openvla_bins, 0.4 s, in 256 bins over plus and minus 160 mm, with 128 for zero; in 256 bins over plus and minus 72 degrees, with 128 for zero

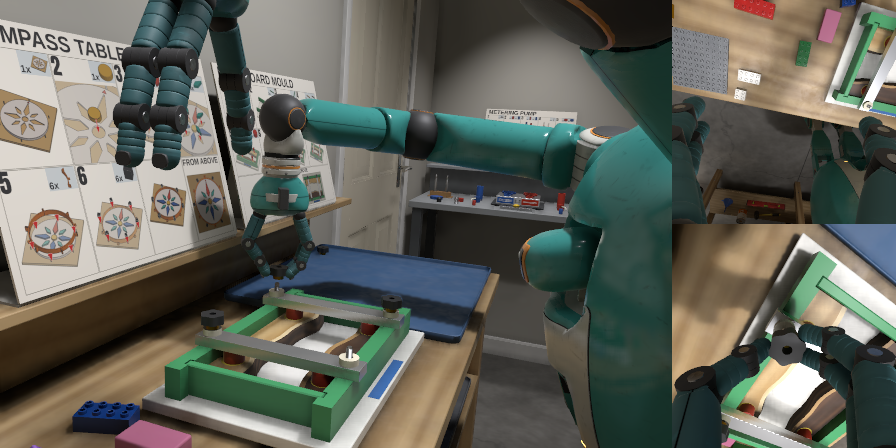R -94 69 870, -6 98 19, 97 1 24, 21, tips 0 -19 145, 12 20 146, -12 19 146. L -94 -60 388, -5 98 19, 20 -18 96, 126, tips 0 75 145, 12 -74 147, -12 -74 147. Base. Camera 1218, 5 -98 -19

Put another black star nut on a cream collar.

126 130 128 128 128 128 13 128 128 128 128 128 128 128 128 128 128 128 128 128 128 128 255 128 128 128 128 128 128 128 128 128 128 128 128
